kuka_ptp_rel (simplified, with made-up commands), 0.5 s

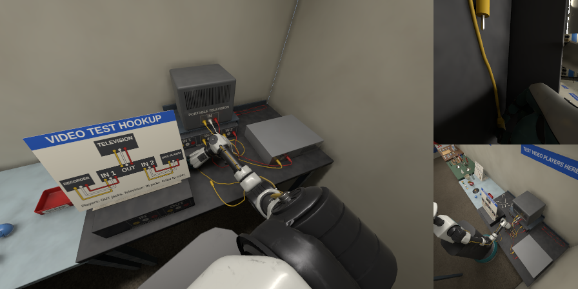R joints 16 25 86 75 -76 -127, 528 -244 12, 69 21 -69, -30 96 0, 0, tips 15 37 123, 16 59 124, 7 44 64, -10 41 57, -21 41 51. Torso joints 367. Base. Head -38 45. Camera 67 -54 669, 53 -43 -73, -62 -79 1

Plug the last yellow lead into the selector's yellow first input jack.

PTP_REL {A1 -0.32, A2 0.40, A3 0.44, A4 0.10, A5 1.42, A6 2.21}
SET_thumb({thumb_x -0.1, thumb_y 1.1, thumb_z -0.2})
SET_ring({ring_x 0.1, ring_y 1.1, ring_z -1.0})
